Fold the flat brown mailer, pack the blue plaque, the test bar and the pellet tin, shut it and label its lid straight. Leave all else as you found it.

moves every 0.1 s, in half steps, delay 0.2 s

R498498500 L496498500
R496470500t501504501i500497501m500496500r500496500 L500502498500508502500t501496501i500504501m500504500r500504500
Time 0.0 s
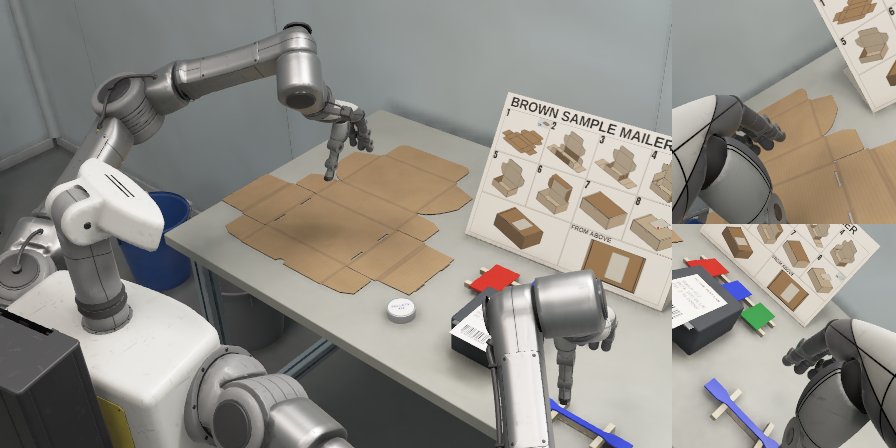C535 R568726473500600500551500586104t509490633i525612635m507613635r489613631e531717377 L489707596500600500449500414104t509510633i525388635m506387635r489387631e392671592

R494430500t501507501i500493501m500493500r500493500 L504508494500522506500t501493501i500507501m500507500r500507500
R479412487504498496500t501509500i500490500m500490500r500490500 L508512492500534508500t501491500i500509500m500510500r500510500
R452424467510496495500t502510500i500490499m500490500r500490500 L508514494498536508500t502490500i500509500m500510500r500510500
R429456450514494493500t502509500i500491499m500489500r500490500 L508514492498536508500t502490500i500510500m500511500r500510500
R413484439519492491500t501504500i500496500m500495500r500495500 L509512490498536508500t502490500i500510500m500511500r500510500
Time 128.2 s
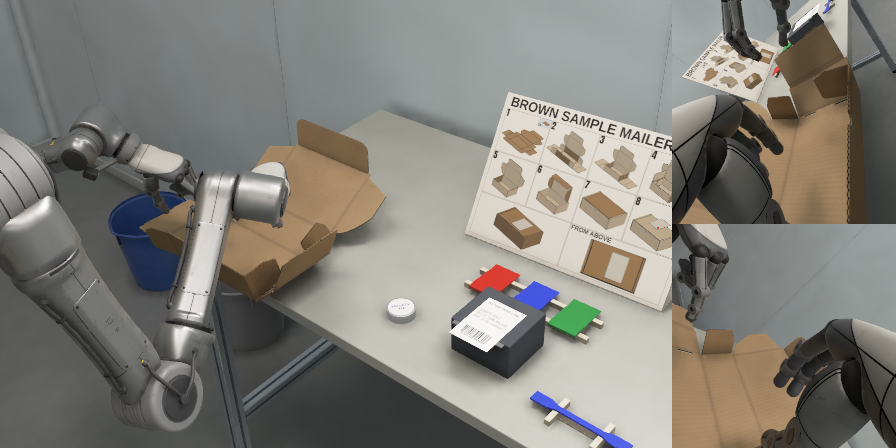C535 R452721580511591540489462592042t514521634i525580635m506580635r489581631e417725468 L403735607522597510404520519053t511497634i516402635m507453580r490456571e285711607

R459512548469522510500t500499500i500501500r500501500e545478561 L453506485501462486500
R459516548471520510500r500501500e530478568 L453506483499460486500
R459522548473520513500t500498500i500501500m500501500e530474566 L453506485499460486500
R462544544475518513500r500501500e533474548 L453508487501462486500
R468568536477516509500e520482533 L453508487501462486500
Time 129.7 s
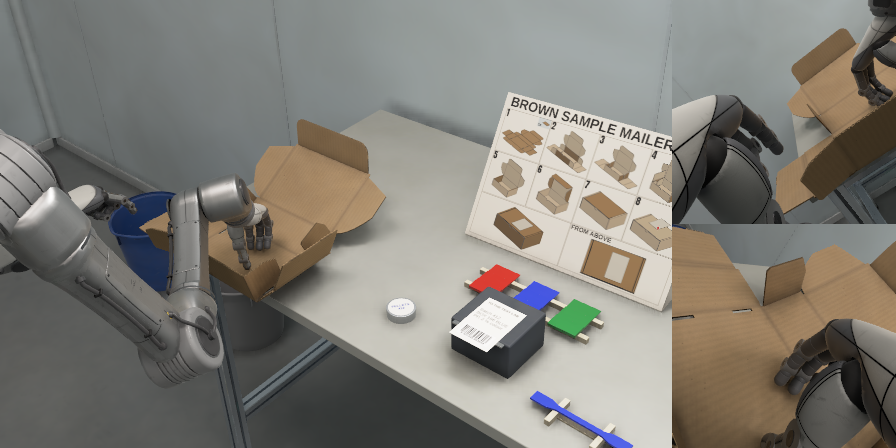C535 R435760598500600499520501598047t513519634i525582635m506583635r489583631e424721488 L370740600534587536440550437053t511497634i516402635m507453580r490456571e265721521

R498518496i500502501
hold
Rt500501501i500503501
Rm500501501
Ri501504501
Rm500501501 Lt500502500i501498500m500500504r500501501
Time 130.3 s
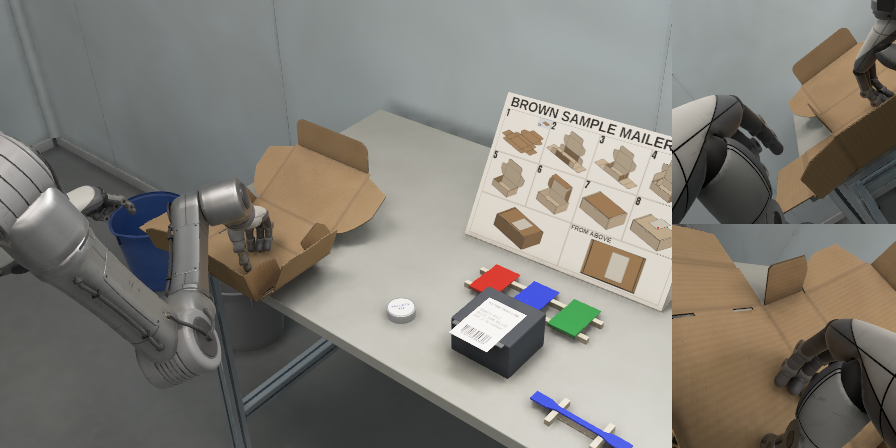C535 R435761598500600500520500598047t513518634i524581635m506582635r489583631e423721488 L370740600534587536440550437053t511497634i516402635m507453580r490456571e265721520

Ri501505501 Lt499506501i504493501m499497522r499502514
Rt500501500 Lt498510500i506490500m498475544r498489542
Rm500502501 Lt498510499i507491499m499442546r497458556
Ri501506501 Lt499507499i505494500m501446529r499432541
Li502496500m502464509r501451517
Lm501484500r502477500
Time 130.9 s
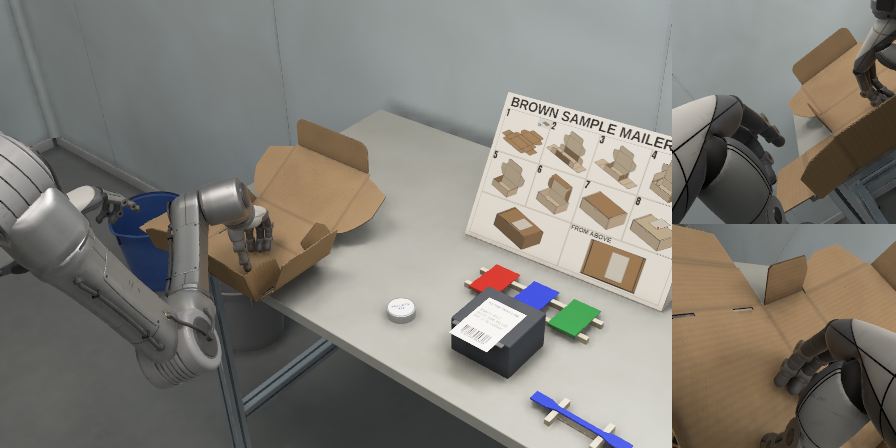C535 R435761598501600500520500598046t513519634i525581635m506582635r489583631e423721488 L370740599534587536440550437081t509507634i523391635m505427627r488444616e265721520

Ri501507500m501502500 Lr501489498
L500504502t500497501i500504501m500501500r500496498
L498524502i500503501m500501500r500501499e492500504
Ri501506501 L496546504t500491502i500505501m500502500r500505500e485498509
Rm500501501 L496558504t500499500i500501500r500501500e485498513
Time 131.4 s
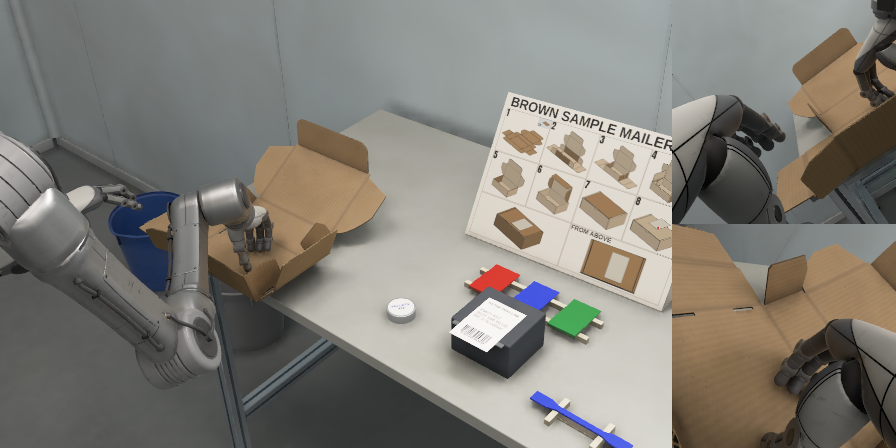C535 R435761598501600500520500598047t513519634i525582635m507583635r489583631e423721488 L370740600534587536440550437104t509509633i525389635m506389635r488389632e265721520

L498558504t500498500i500504500m500504500r500503500e489500511
L498558504t501497499i500506499m500507500r500506500e493502510
L498556504t501492500i500509500m500510500r500509500e498502508
Ri500506501 L498558502t502491500i500509500m500511500r500510500e502500502
Rm499501501 L500554502t502491500i500510500m500511500r500510500e504502504
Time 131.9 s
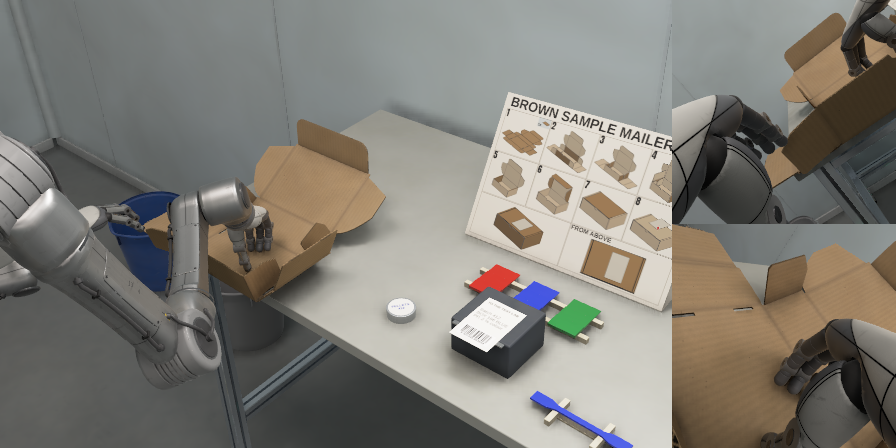C535 R435761598501600500520500598047t513519634i525582635m507583635r489583631e423721488 L369755600534587536440550437088t510501634i525398636m506396635r489398631e262721523

L509536513t502491500i500509500m500510500r500505500e502510530
L523514525t501492500i500503500m500505500r500505500e499516562
R500518498 L530502534t500497500i500503500m500503500e500516576
L530498536498502500500t500501500i500501500m500501500r500501500e504514572
Ri501507501 L528498538496514502500t500496500i500504500m500502500e490508602
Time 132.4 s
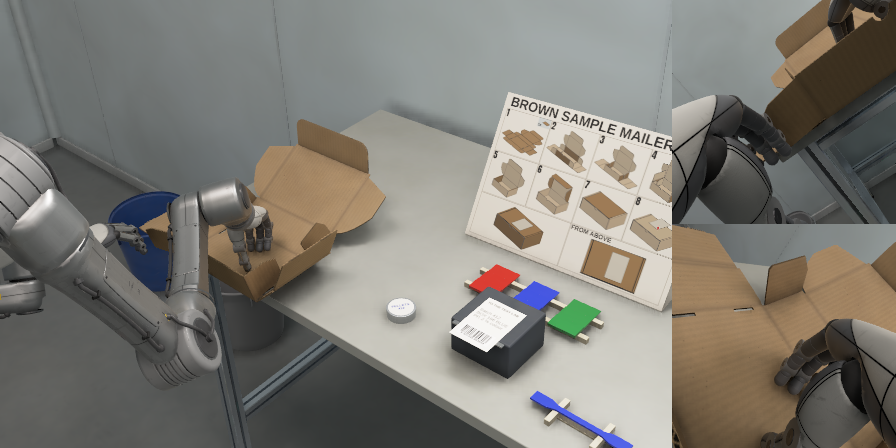C535 R435760598501600500520500598047t513519634i525582636m506583635r489583631e423721487 L371764603534587536440550438062t512489634i525410636m506410635r489409631e263722529

L526496543494526508500t500502500i500497500m500497500r500497500
L528492544489530513500m500495500r500497500
Rm500501500 L530488536487530517500t500502500i500498500m500497500r500499500
Rt500500499 L533482524483526521500t500503500i500497500m500495500r500497500
Rt500501500i501508500 L533478514481520527500r500498500
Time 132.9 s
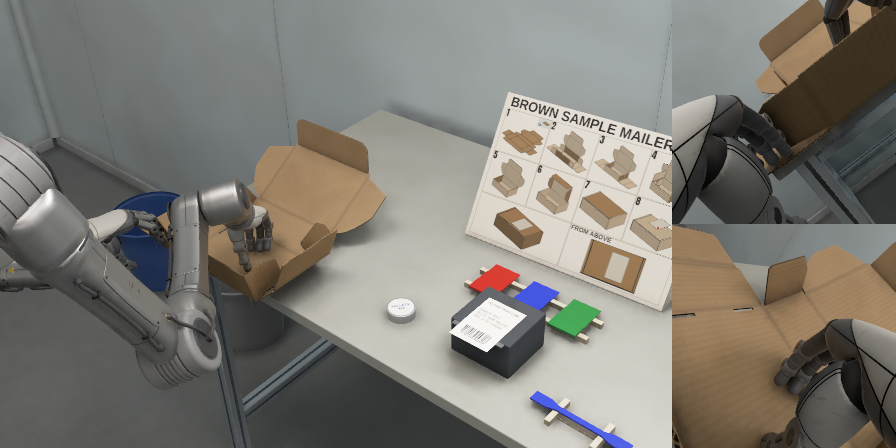C535 R435760598501600500520500598047t513519634i525582636m506583636r489583631e423721487 L378764613535590528429544445063t512489634i525409636m506409635r489408631e261723559

Rt500501500 L536476500480510531500t499505500i501493500m501494500r500495500
L539474488480502531500t500502500m500499500r500498500e569478596
L539470478480492531500t499505500i501492499m500497500r500496500e583492565
Ri501508501 L539468474482486531500m500499500e594504543
L544470468483482527500e599514519
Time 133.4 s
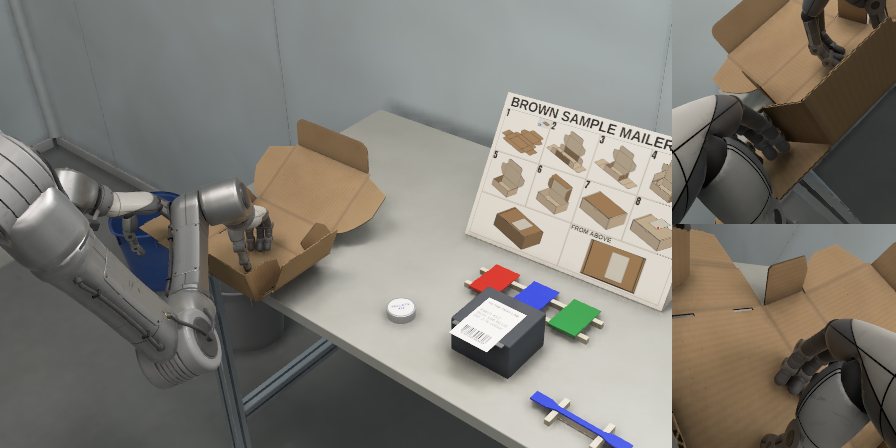C535 R435761598500600500520500598048t513518634i525582635m506583635r489583631e423721487 L386760615516598509415518450074t511493634i525404636m507403635r489404631e269715595

Rm501501501 L548474465485482523500t500500499i500501500m500502500r500502500e600516503
L546478464487480517500t500498499i500506500m500505500r500505500e595516491
Rt500502501 L540484466489482513500t501496500i500508500m500505500r500505500
Ri500507501 L529492474491486510500t501494500i500506500m500505500r500505500
L521496481498492504500t501493500i500506500m500506500r500506500
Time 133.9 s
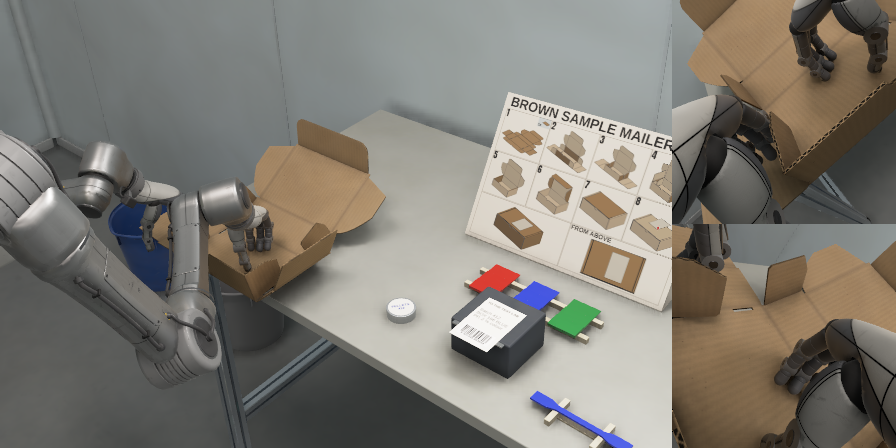C535 R435761598500600500520500598048t513518634i525583635m507583635r489583631e423721487 L395753607494600495422492438076t511496634i525402635m507404635r489404631e292717599

L517498487500494500500t501492500i500506500m500505500
L513498491502496498500t502491500i500500501m500506500r500506500
Rt500501499i500505500 L513500491502496496500t502489500i500498500m500507500r500507500
L510500493t502490500m500509500r500509500
Rt500502499i500504500 L510502493502498498500t501491501m500510500r500510500
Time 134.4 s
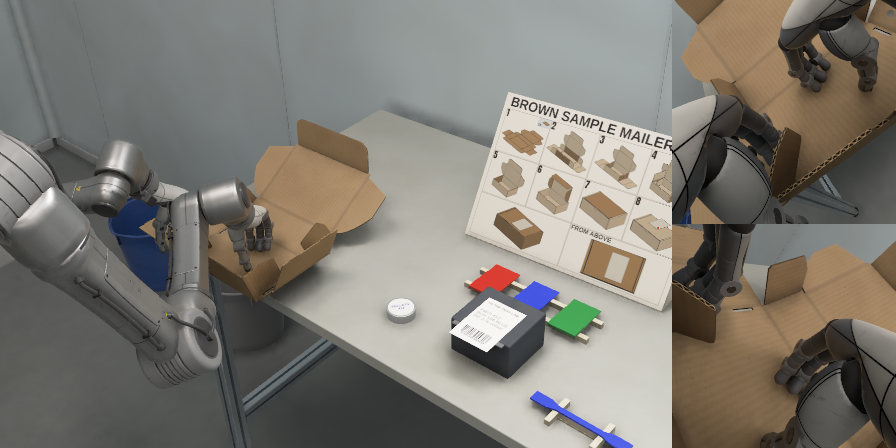C535 R435760598500600500520500598048t513519635i525584636m507583636r489583631e423721488 L400752602491599492428488432057t513485634i524411635m506413635r489412631e301719596

L508500492502498498500t501491500m500511500r500511500
Rm500501500 L507502490502496496500t501491500m500511500r500511500
Rt500502500i500502500m499500500 L506502492502496496500t500499499i501503500m500499499r500497500
Rt500506500i499498500m500498500 L504502492502496498500t500492497i500509500m500500498
Rt500508500i499495500 L504500494502498498500t501484495i499513500m500501498
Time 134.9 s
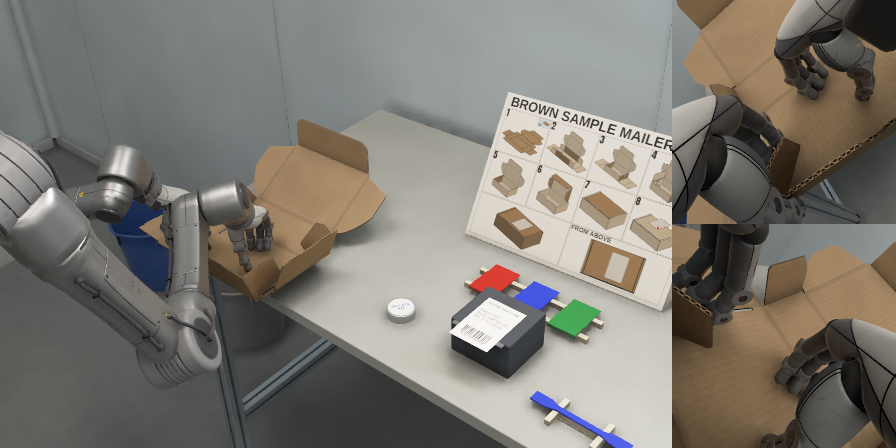C535 R435761598501600500520500598049t513518634i525584635m507583635r489583631e423721487 L403753600494600493430491429035t515470634i524409635m506429636r489430631e303721593

Rt501509499m500497500 Lt501483494i499511499m500505498
Rt501509499m500498500 Lt500492498m500505499r500501500
Rt500508499i500496500 Lt498496499i500504499m500506499r500504500
Rt500503500m500501500 Lt497500501i500501500m500504500
Rt500501500i500497500 L498498500t498498500i500502500m500505499r500503500
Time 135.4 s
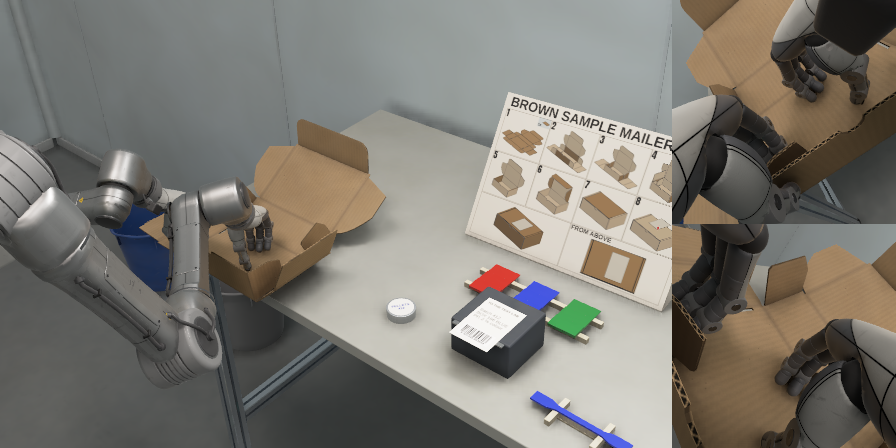C535 R435761599500600500520500598043t514522633i525583635m507580635r489583631e423721487 L404753599495600495431493428016t517459631i524422634m506430634r489423631e303721592

Rt499500500i500498500 L494498500500502502500t498498500m500503500r500502500
Rm500501500 L492498502t500498499i500501500m500501500r500499500
Rt500499500 L490498503498502504500m500499500r500499500
Ri500499500 L488498507496504504500t500499499i500499500
L487498511496506504500i500500499m500501500
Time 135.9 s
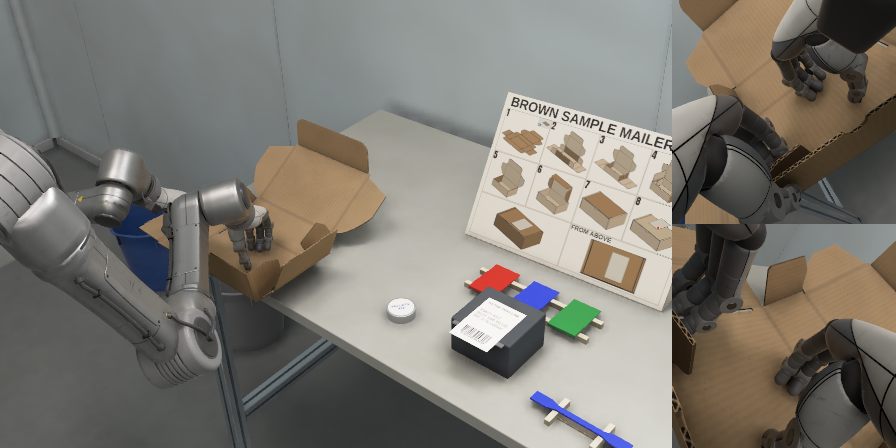C535 R435761599500600500520500598044t514522633i525583635m507581635r489583631e423721487 L403753599494600495430492429015t517460632i524425634m507432634r489427631e303721593

Rt500498501 L485498515498506502500i500500499m500500499
Rm500501501 L483498519498506502500t500501500i500499500m500499500r500498500
L477502525500510500500t499504500i500495501m500495500r500495500
L468506528504514496500t500502500i500498501m500498500r500498500
L460508534509516490500t499505500i500495500m500496500r500496500e428480526
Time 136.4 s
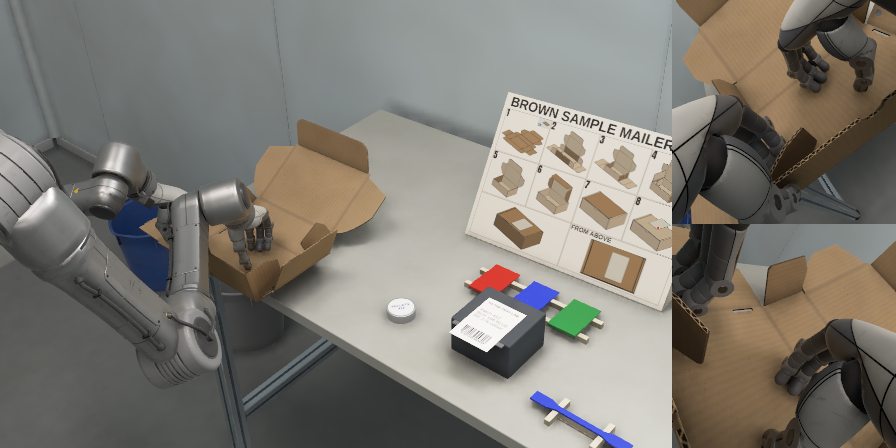C535 R435761599500600500520500598044t514522633i525583635m507581635r489583631e423721488 L399752603491599492427489432017t517460631i524423634m507431634r489425631e299719596

L456500532509516486500t499504501i500498500r500499500
L467470524507512488500t498509502i500495501m500493501r500496500
L479438513504508494500t498508502i501498501m500495501r500499500
L489420509502504498500t498511502i501495501m500493501r500496500
L491422510t498512501i501493500m500492500r500494500
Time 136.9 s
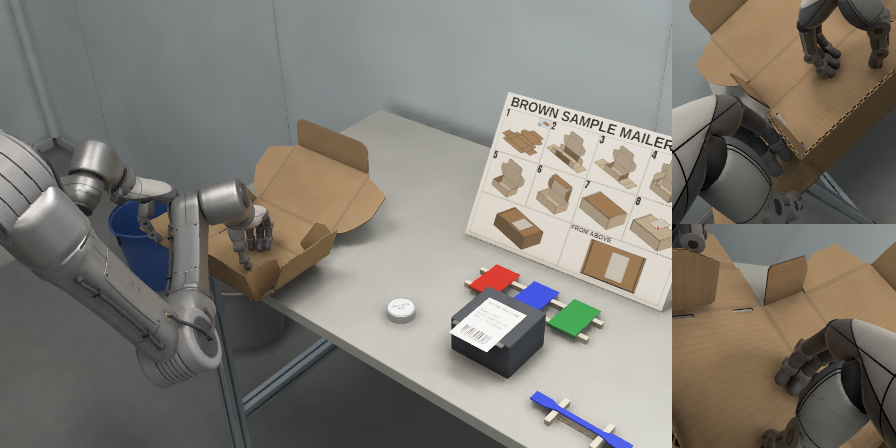C535 R435761599501600500520500598044t514522634i525583635m507581635r489583631e423721488 L390751611498600499419498442031t516468632i524416635m507425634r489420632e284715602

L496450504500502500500t498513500i500490500m500490500r500491500
L498480500t498513500i500489500m500489500r500490500
L500496498500500500500t498512500i500489500m500489500r500490500
Lt498512500i500489500m500489500r500489500
Lt498510500i500490500m500490500r500490500
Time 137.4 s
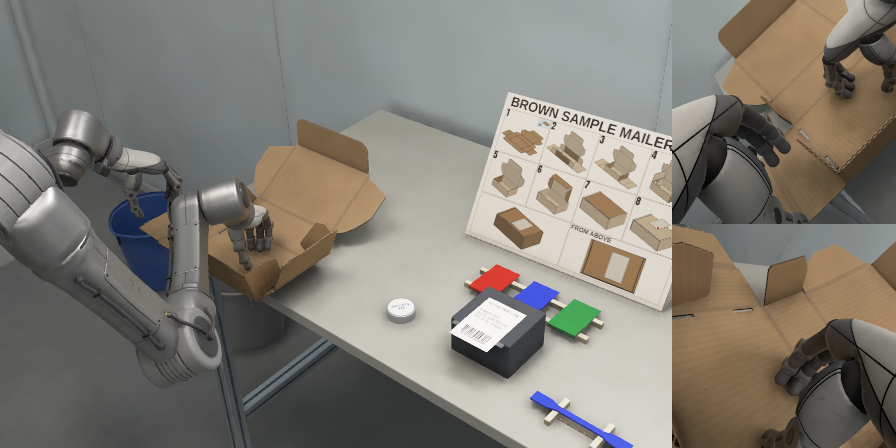C535 R435761599501600500520500598044t514522634i525583635m507581635r489583631e423721488 L388737612500600500417500444063t513486634i525404636m507411635r489410632e283711607

Li500495500
L504498500500504500500t500502500i500502500m500499500r500499500
L514486507500514500500i500504500
L525478515500526500500i500500499m500502500
L533480518500536500500t500497500i500501500m500502500r500503500
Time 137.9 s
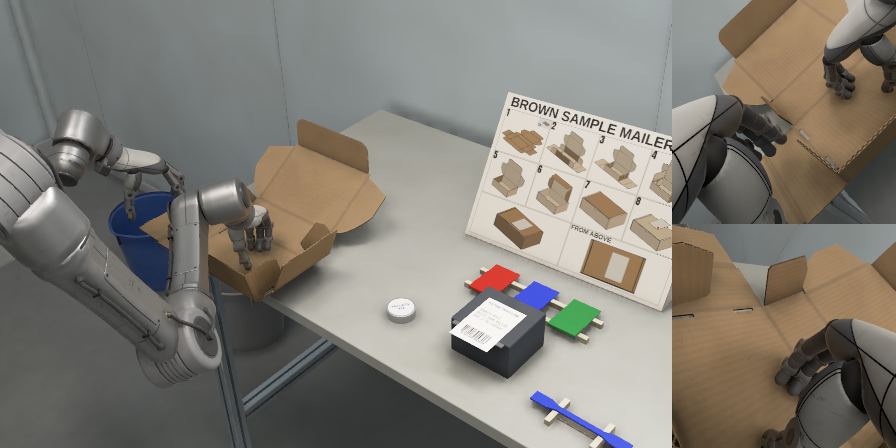C535 R435761599501600500520500598044t514522634i525583635m507581635r489583631e423721488 L388737612500600500417500444089t510500634i525392636m507398635r488397632e283711607

L535488520500538500500t501496500i500504500m500504500r500504500
L535494520500540500500i500505500r500504500
L535496522500540500500t501497500i500505500m500504500r500504500
L535498522500540498500t501497500i500504500
L535498524500538498500t501496500i500504500m500504500r500504500
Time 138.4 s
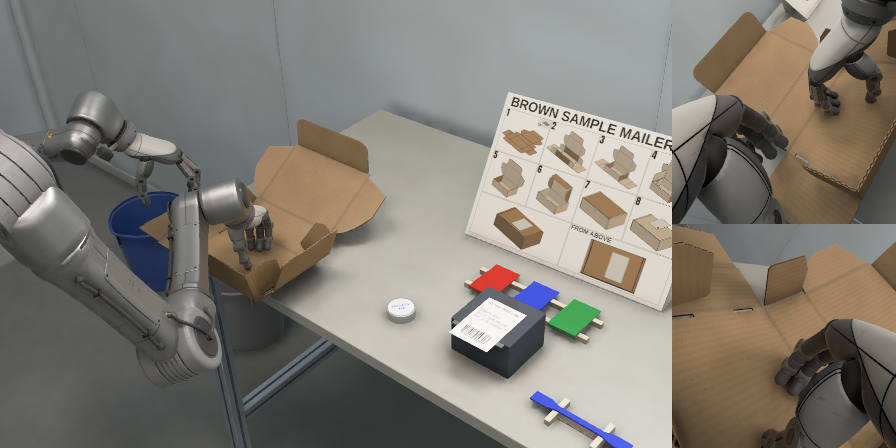C535 R435761599501600500520500598044t514522634i525583635m507581635r489583631e423721488 L397733618499600500403499475079t511496634i525398636m507403635r488402632e288700621

L533498524500538498500i500504500
L533496524500540500500t501496500i500504500m500504500r500504500
L535496522500540500500i500504500
L535496522500538500500t501496500i500504500m500504500r500504500
L535496520498538498500i500504500
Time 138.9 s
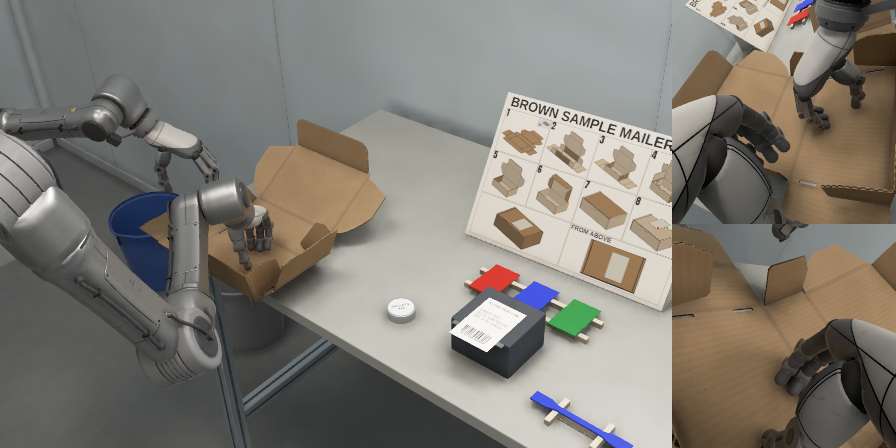C535 R435761599501600500520500598044t514522634i525583635m507581635r489583631e423721488 L405733623500600501400499506069t512491634i525404636m507407635r488407632e293691629

L535494520498540498500t501496500i500504500m500504500r500504500
L533496520500540500500i500505500
L535498520500538500500t501496500i500505500m500504500r500504500
L535504522500538500500t501496500i500505500m500504500r500504500
L533514522500538500500t501495500i500505500m500505500r500505500
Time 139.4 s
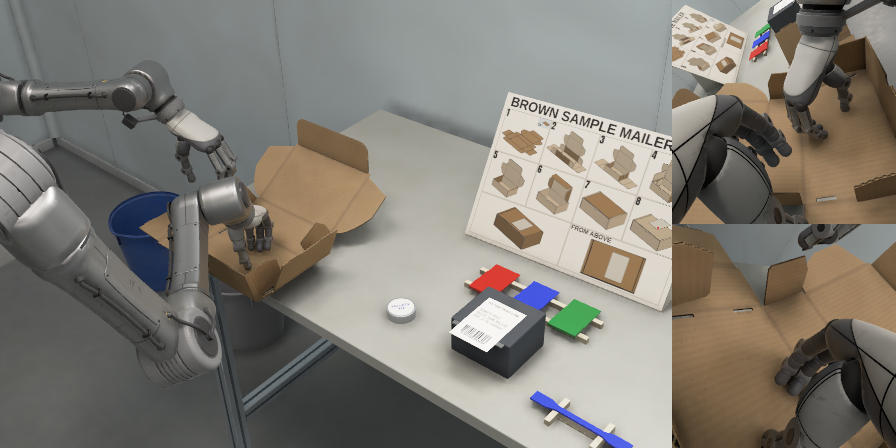C535 R435761599501600500520500598044t514522634i525583635m507581635r489583631e423721488 L414732629500600501409500541058t513486634i525411636m507413635r489412632e305680636

L531536518500536500500i500505500m500505500r500506500
L527558513502528500500t501495500i500506500m500506500r500507500
L516580507502516500500t501493500i500508500m500508500r500506500
L504584502t501491500m500505500r500506500
L498556498t501495500i500506500m500505500r500506500
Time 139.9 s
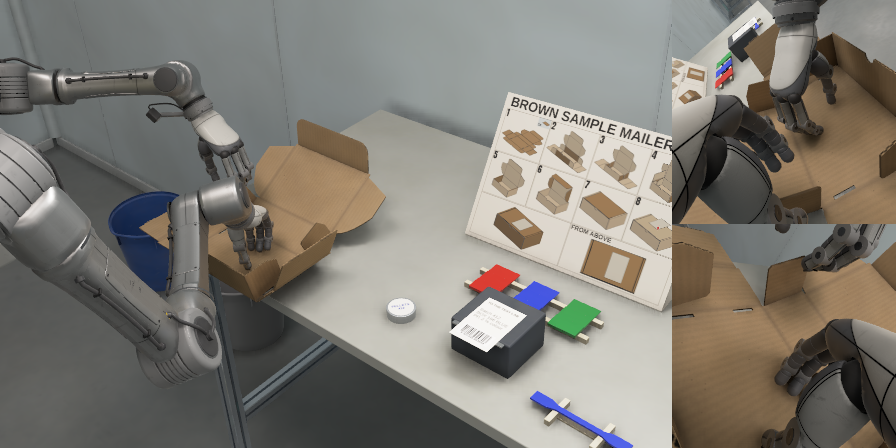C535 R435761599501600500520500598044t514522634i525583635m507581635r489583631e423721488 L423742634500600501427500568041t514479634i525421636m507422635r489422632e323679634

Lt500497500i500505500m500504500
Lt500497500
Lt500494499i500504499r500504500
Lt500500501i500502500m500501500r500503500
Lt500498500i500504500m500504500r500503500
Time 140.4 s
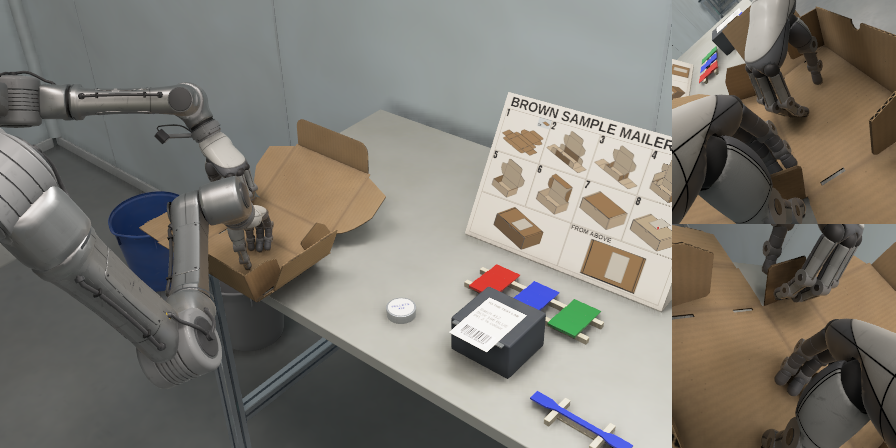C535 R435761599501600500520500598044t514522634i525583635m507581635r489583631e423721487 L423751635501600501427500569026t515471634i525429636m507429635r489429632e324682632

Lt500497500
Lt501488497i499506498m500503499
Lt500499500i500501500m500501500
Lt500499501i500501501m500502501r500502500
Lt500500502i501502501m500504501r500504500
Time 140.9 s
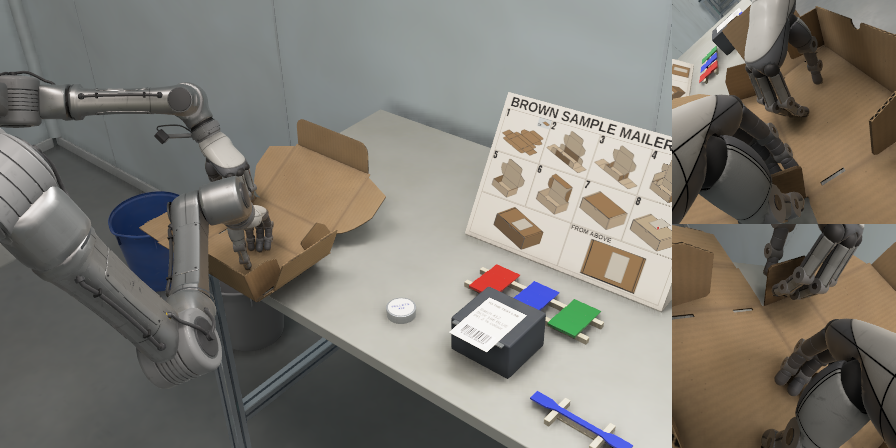C535 R435761599501600500520500598044t514522634i525583635m507581635r489583631e423721487 L423751634501600501427500569011t517462633i524436634m507433635r489432632e324682632

Li500503500m500504500
Lt501494499i500505499m500503499
Lt500498500i500502500m500502500r500502500
Lt501496500i500504500m500505500r500505500
Lt501496500i500504500m500505500r500506500
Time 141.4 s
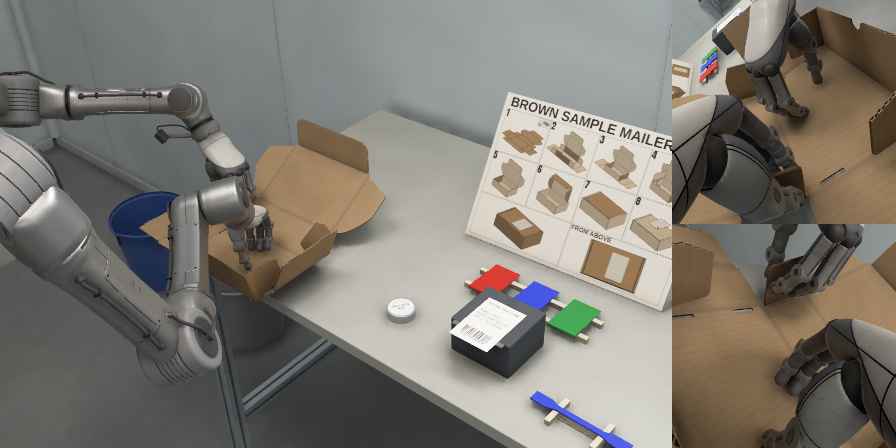C535 R435761599501600500520500598044t514522634i525583635m507581635r489583631e423721487 L423751634501600501427500569007t517461635i525438635m507437635r489436632e324682632

Lt501495500i500505500m500506500r500506499
L496502496502502498500t501493498i499503499m500502499r500506499
L485508481508500492500t502481492i498508496m499505497r500503499
L474516467513500487500t504470485i497514493m499507495r500504498
L470520462517500483500t504468484i497515492m499508495r500505498
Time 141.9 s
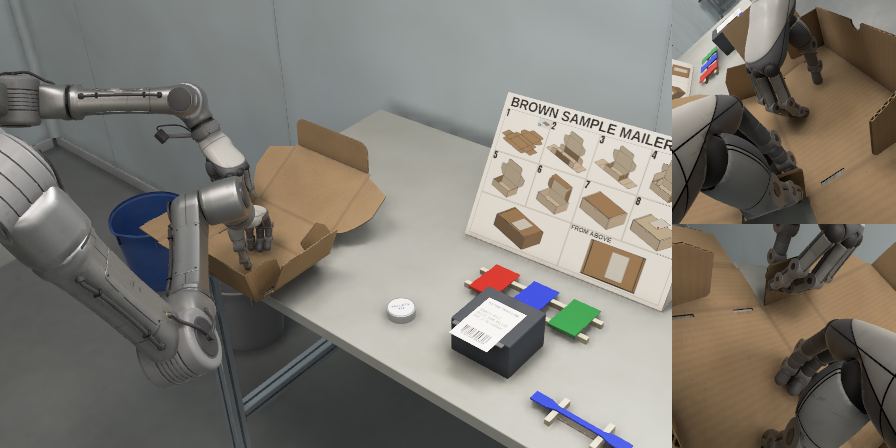C535 R435761599500600500520500598044t514522634i525583635m507581635r489583631e423721488 L422751634502600502428500569000t517459635i525443635m507442636r489443632e321683632

L472522468519500481500t503469485i497516492m500508496e438526493
L477522477521500481500t503470485
L481522481521500481500t503470485
L483524483521500479500t503469485i494515493m500507498
L485524483519500481500t503469485
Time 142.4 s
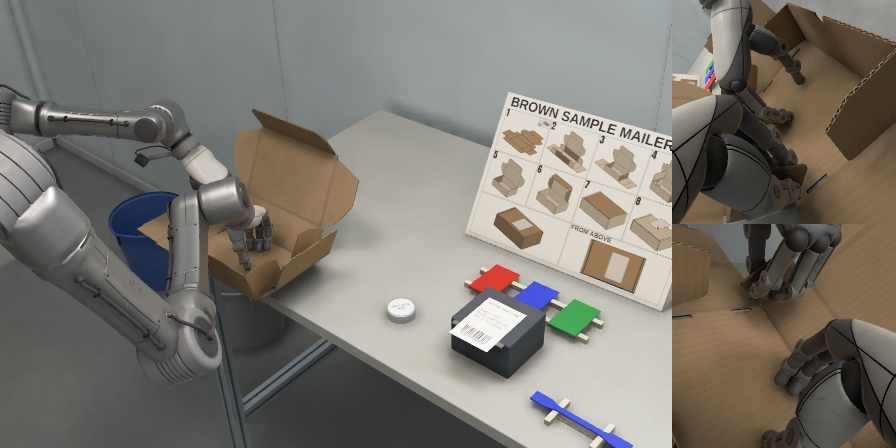C535 R435761599500600500520500598044t514521634i525582635m507581635r489583631e423721487 L418754628517597518428500569000t517457634i528444635m506443634r488444631e308688631

L489518489t503469485i494516493m499506498
Lt503469485i495517492m499507497
L496508498t503469485
Lt503470485
Lt503470485
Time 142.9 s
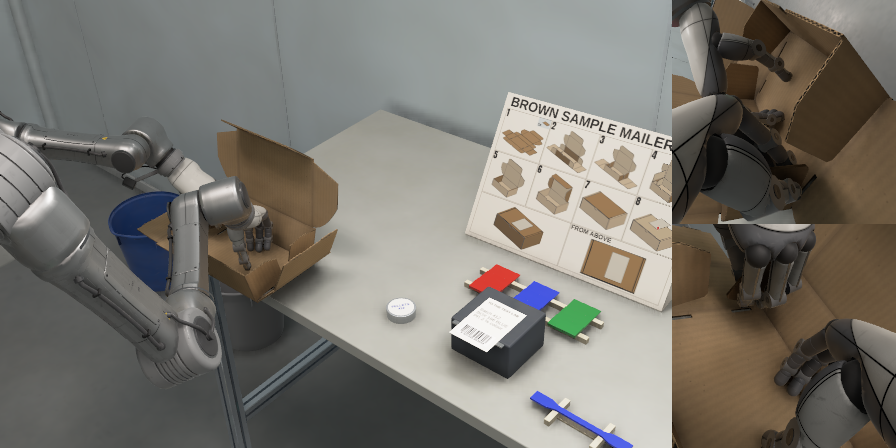C535 R435761599500600500520500598044t514521634i525582635m507581635r489583631e423721488 L416756626529591530428500569000t517456634i524443635m506443634r488443631e300695626

L496506500500498500500t503470485
R500514494502500498500 Lt502470485
R499500490513500489500 Lt502470485r501505498
R495484488523502479500t500499500i500498500m499500500r500498500 Lt502470485
R493472486529502474500t500502500m500498499 L496506500t501470485
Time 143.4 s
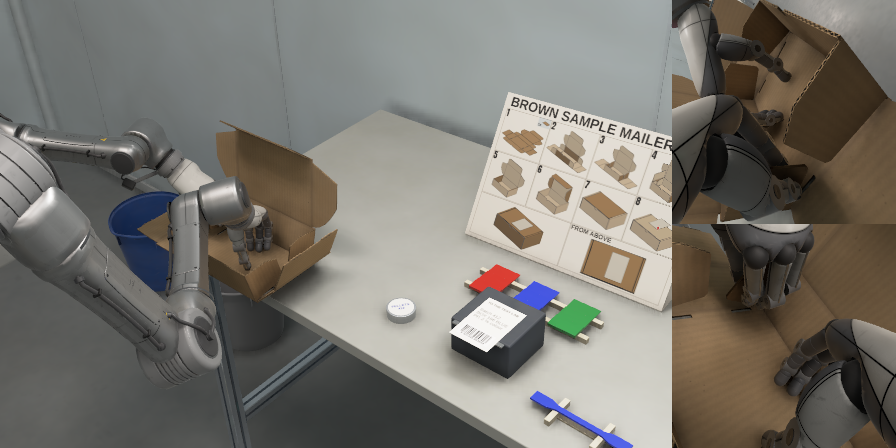C535 R435761598501600500520500598044t514521634i525582635m507581635r489583631e423721487 L416756626529591531428500569000t517456634i519443635m506443634r488443632e299695626

R489462485529500474500t500507499i500497500m500497499 Lt501470485i502518491r500504498
R485454481529498474500t500508499i499497500m500497500 Lt501470486i502519491
R481448479529500474500t500497501i500500501m500501501 Lt501471486i499518492
R481446475529500474500 Lt501469486i494514494m499505498r500502499
R482440471527500473500 Lt501469485
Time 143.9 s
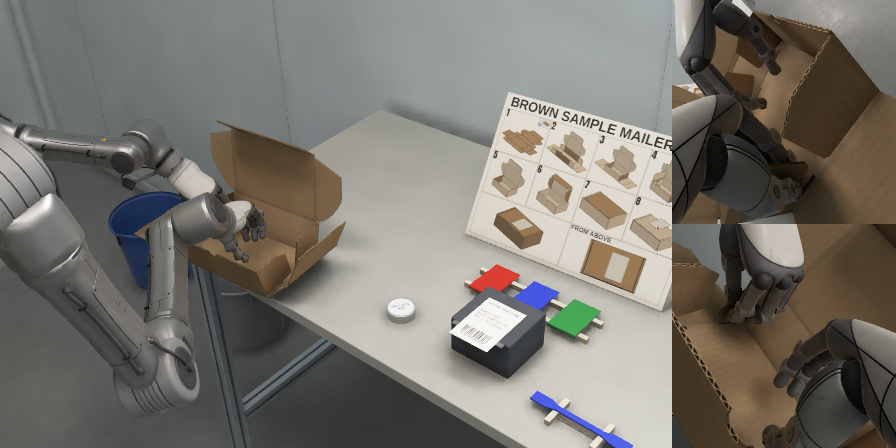C535 R433753596521595522517474595036t515527633i525579635m506579635r489581631e414726475 L416757627529591531428500569000t517457634i528443635m506444634r489445631e299695626

R488426459523500477500 Lt501470485i496516492
R493414452519500485500 Lt501471485i497518491m500506497
R499408444510500493500e516494457 Lt500471486i498519491
R507410438e538490464 Lt500471486
R524416435498500500500e556484465 Lt500471486
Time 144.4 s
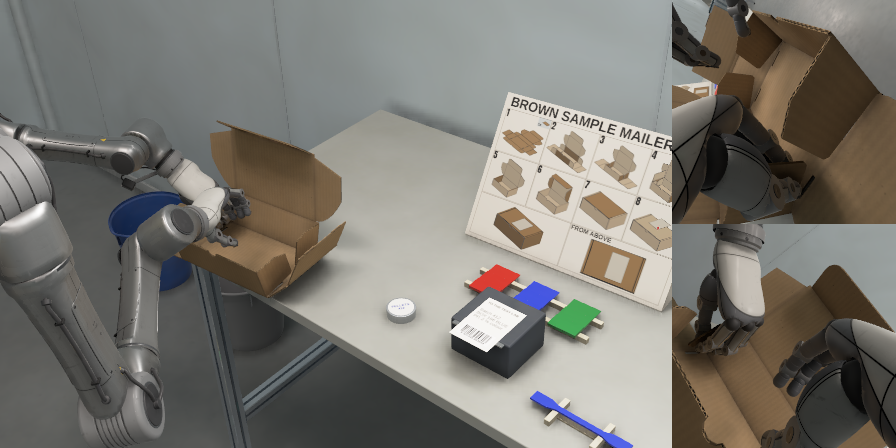C535 R430735589538582542510452587043t514521634i525580636m506581636r489581631e404729462 L416757626529591530428500569000t518455633i522442635m506443635r489445631e299695626

R544428432496500502500e568476462 Lt500471486i501520490
R566442429496500504500e577466450 Lt499471486
R578458430496500504500e581456440 Lt499472486
R584466432494500504500e582448436 Lt499471486i499519491
R588470435494502504500 Lt499471486r500502499
